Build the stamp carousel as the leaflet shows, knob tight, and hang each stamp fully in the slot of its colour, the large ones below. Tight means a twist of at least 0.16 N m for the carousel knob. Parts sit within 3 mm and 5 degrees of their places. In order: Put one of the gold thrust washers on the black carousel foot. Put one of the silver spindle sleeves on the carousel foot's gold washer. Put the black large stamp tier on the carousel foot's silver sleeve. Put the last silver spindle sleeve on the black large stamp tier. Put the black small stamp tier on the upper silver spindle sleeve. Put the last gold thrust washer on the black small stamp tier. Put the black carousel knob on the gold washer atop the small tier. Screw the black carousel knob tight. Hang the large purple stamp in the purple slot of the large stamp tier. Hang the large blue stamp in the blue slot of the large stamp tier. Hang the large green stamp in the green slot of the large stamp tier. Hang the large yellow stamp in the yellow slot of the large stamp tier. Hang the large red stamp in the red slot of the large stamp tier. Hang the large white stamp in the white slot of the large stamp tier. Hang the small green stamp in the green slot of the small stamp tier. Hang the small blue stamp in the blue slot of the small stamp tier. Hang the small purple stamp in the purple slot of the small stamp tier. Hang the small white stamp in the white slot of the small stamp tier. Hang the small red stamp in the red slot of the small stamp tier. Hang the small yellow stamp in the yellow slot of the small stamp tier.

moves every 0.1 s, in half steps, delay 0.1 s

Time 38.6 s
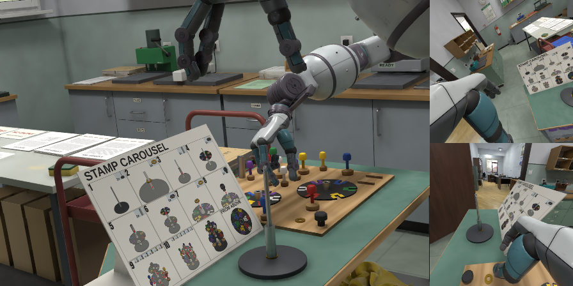C515 R533618608522588459414498449019t521530653i523586655m509554593e636551705 L507527454500600500593500462119t521514652i530370654m506370654e595554399

R561510629500508498500e605492540
R561514629500508498500e604492533
R561518627500508498500e598494527
R561522627500508498500e595494523
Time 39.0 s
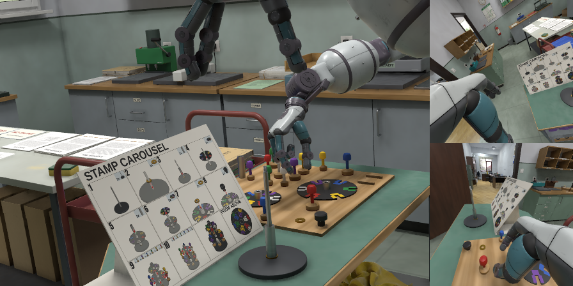C515 R546620634520588458411498455019t521530653i523586655m509554593e658550714 L507527454500600500593500462119t521514652i530370654m506370654e595553399

R557520624500508498500e587492516
R551516608500506498500e571492511
R540514583502506498500e552492508
R523512546
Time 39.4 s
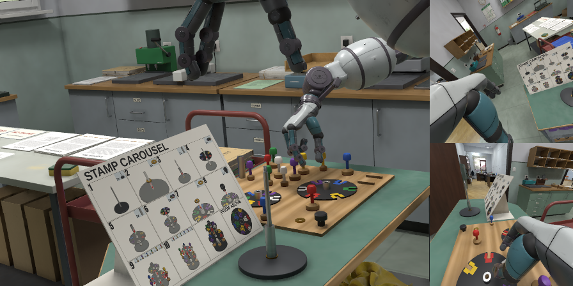C515 R557624658518588456408499460019t521530653i523586655m509554593e677548718 L507526454500600500593500462119t521514652i530370654m506370654e595553399

hold
hold
hold
hold
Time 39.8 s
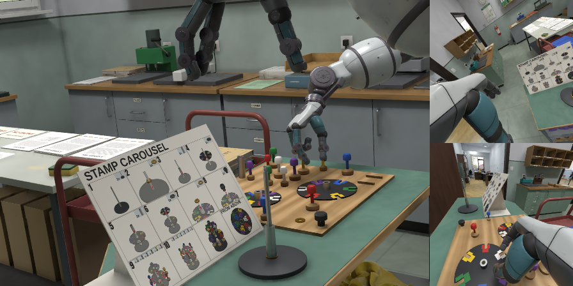C515 R560625664518588457408500461019t521530653i523586655m509554593e680548718 L507527454500600500593500462119t521514652i530370654m506370654e595553399

hold
R509520483
R516542465
R521560451
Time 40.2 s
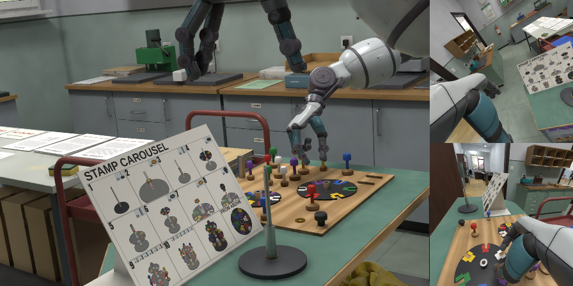C515 R561626663518589457408500461019t521530653i523586655m509554593e680548718 L507527454500600500593500462119t521514652i530370654m506370654e595553399

R519560453
R517554461
R512542475
R507524486e496504498
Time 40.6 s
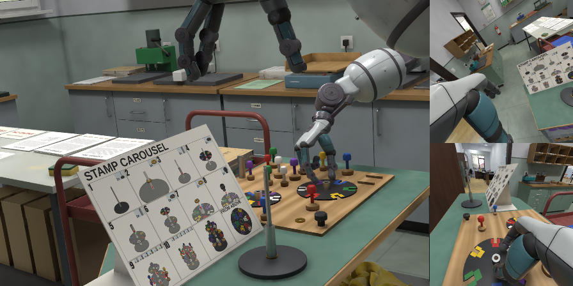C515 R565638654518589457408500461019t521530653i523586655m509554593e680553717 L507527454500600500593500462119t521514652i530370654m506370654e595553399

hold
hold
hold
R500504500t500500501i500498500
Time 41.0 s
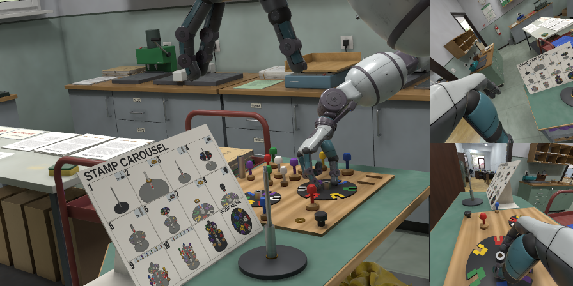C515 R566641653518589457408500461019t522531653i523586655m509554593e679553717 L507527454500600500593500462119t521514652i530370654m506370654e595553399

R500506498t499504500i500494500
Rt500507500i501491500
Rt499511500i501489500
Rt499510500i501494500
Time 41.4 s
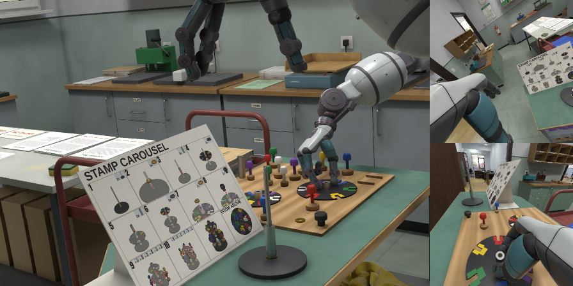C515 R566641653518589457408500461015t523533653i523581655m509554593e679553717 L507527454500600500593500462119t521514652i530370654m506370654e595553399

Rt498504500i500496500
Ri500500499
R500502500t498506498i501492498m500500499
R500474500t499511496i502487496m500500496
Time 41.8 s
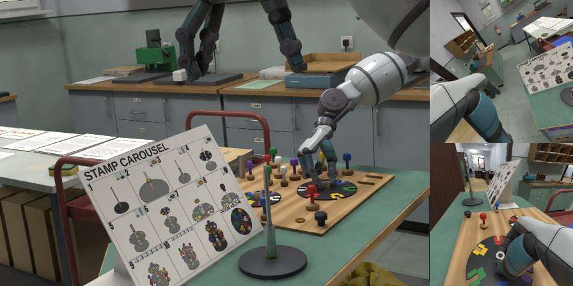C515 R566641652518588457408500461007t523538654i524576655m509554593e679553717 L507527454500600500593500462119t521514652i530370654m506370654e595553399

R500440500t500516495i503483495
R500402500m500500496
R500386496m500500496e517454509
R488384473498504500500m500500496e503454508
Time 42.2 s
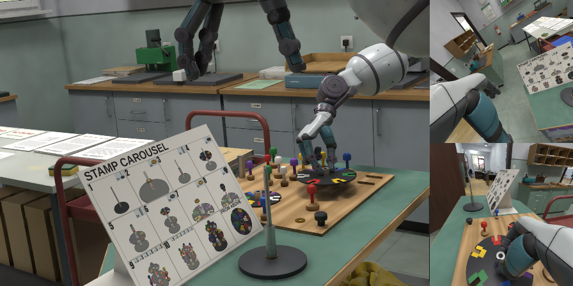C515 R566627652518589457408500461004t521539653i524574655m509554589e682549718 L507527454500600500593500462119t521514652i530370654m506370654e595553399

R474396446498508500500t503515496m500500496
R460416413500512498500
R447430392500514498500m500500496
R444438382500516500500e414482490
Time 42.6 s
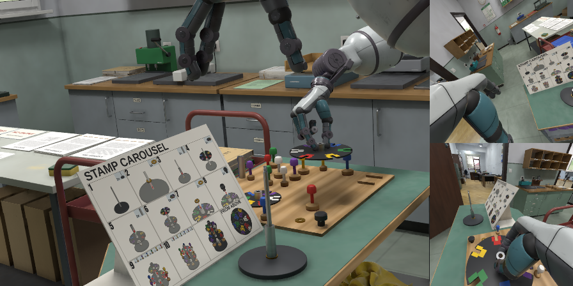C515 R560608640515588456405500467005t522539653i524574655m509554584e679542719 L507527454500600500593500462119t521514652i530370654m506370654e595553399

R444440380500518500500m500500496e409480488
R444438380500518502500e403478481
R446442378500518502500t503515496m500501498e396484475
R444440380500518502500e392484468
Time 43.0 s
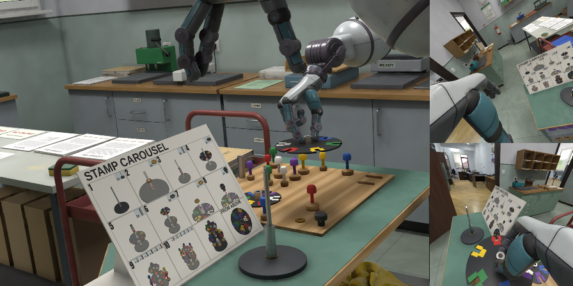C515 R548595615510588455402501479005t522539653i524574655m509554580e661538717 L507527454500600499593499462119t521514652i530370654m506370654e595553399

R444448378500518500500e385488460
R441450376500518502500e379492449
R441462372500518502500e374498437
R441474372500520502500e373504427
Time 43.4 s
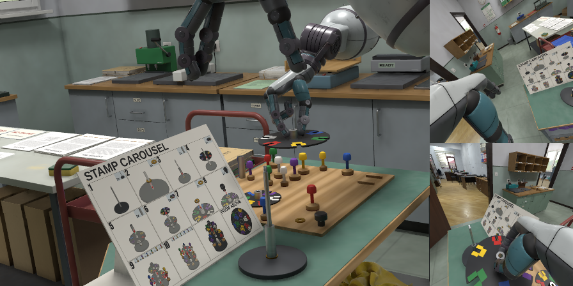C515 R536585590505588454400500491005t523539653i524574655m509555579e637535708 L507527454500600499593499462119t521514652i530370654m506370654e595553399

R439482369500520502500i502486496m500501499e374508415
R439496369500520500500e377514403
R441504372500520502500e385518396
R450512390500518502500t503513496e404520405
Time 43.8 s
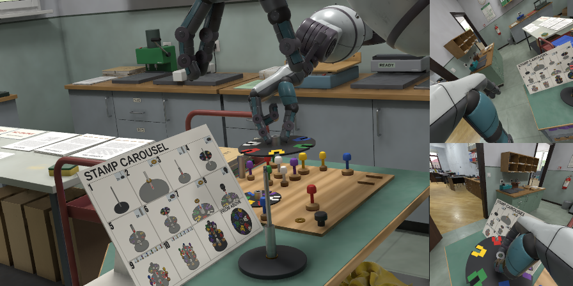C515 R523582564499588453400501504005t523540653i524575655m509556578e611536691 L507527454500600499593499462119t521514652i530370654m506370654e595553399

R462514415500514502500t503512497i501487496e429518423
R479510454i501488496
R493504483t502511497
Ri502489496
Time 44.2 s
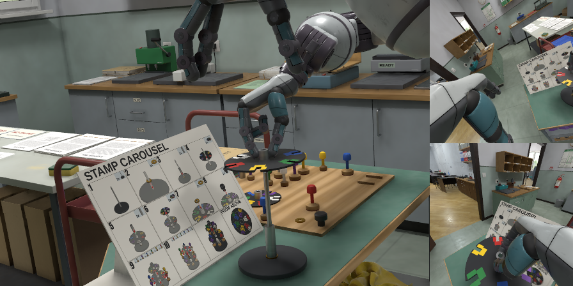C515 R516584548494588453401500512006t524539653i524575655m509556578e596539676 L507527454500600500593500462119t521514652i530370654m506370654e595553399

hold
R500500502
Rt502513496i502487496
R498500500t502515496i502485496
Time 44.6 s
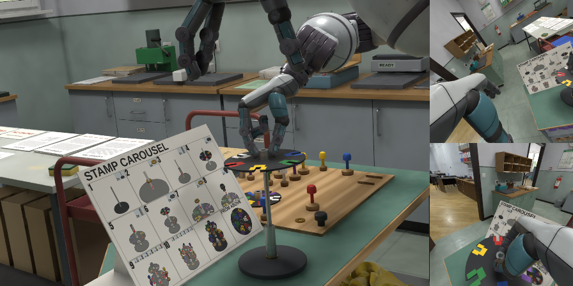C515 R517584549494588453401500512006t524539653i524575655m509556578e596540676 L507527454500600500593500462119t521514652i530370654m506370654e595553399

hold
R500500500
R500500500t501514496
Rt501512497i502487496
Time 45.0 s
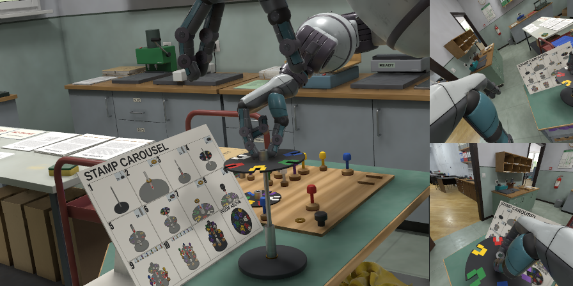C515 R517584549494588453401500512005t524540653i524575655m509556578e596540675 L507527454500600500593500462119t521514652i530370654m506370654e595553399

Rt502511497i502488496
R500504500502500502500t501510498i501490497
R502512500506500506500t501509498
R504520500506500506500i501491497
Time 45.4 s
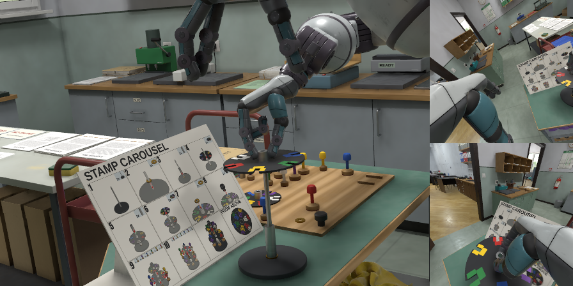C515 R516585549493589454401499512006t524539653i524575655m509556578e596540675 L507527454500600500593500462119t521514652i530370654m506370654e595553399

R502524500
R500524500
R500524500
R500536500t501510497e502518498
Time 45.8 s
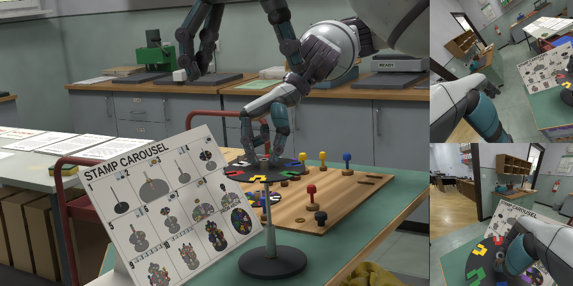C515 R517590549491589456401496512006t524539654i524575655m509556578e596543675 L507527454500600500593500462119t521514652i530370654m506370654e595553399

R500562502t501511497i501490497e504532496
R500580500e506546494
R500586500t501512497i502489497e508554495
R500582500e509552493
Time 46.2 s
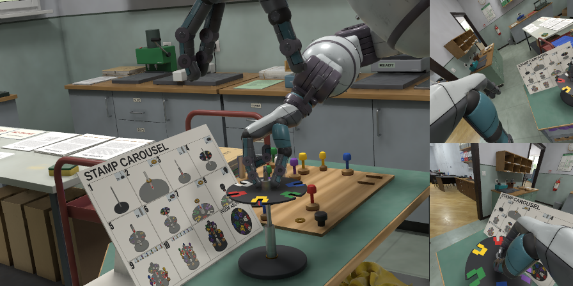C515 R517602549492589456401496512006t524539653i524575655m509556578e597549674 L507527454500600500593500462119t521514652i530370654m506370654e595553399

R500580500e511550493
R500566500e509540493
R500546500
R500526500
